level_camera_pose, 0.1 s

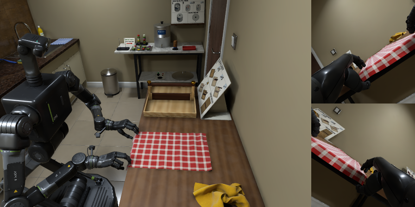R -190 836 747, 77 64 0, 64 -77 0, 48, tips 15 15 124, 24 78 125, 6 78 125, -10 40 66, -22 39 60. L -168 835 975, 75 64 -15, -63 77 13, 48, tips 15 -15 124, 23 -78 126, 7 -78 125, -10 -41 66, -22 -39 60. Base. Camera 833, -2 54 84, 100 4 0
R452709437577564500564423500048t500500500i500500500m500500500r500500500l500500500 L458709494575564485437577513048t500500500i500500500m500500500r500500500l500500500 B500500500

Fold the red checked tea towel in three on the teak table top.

R452710437577564500564423500048r500500501 L458710494575564485437577513048
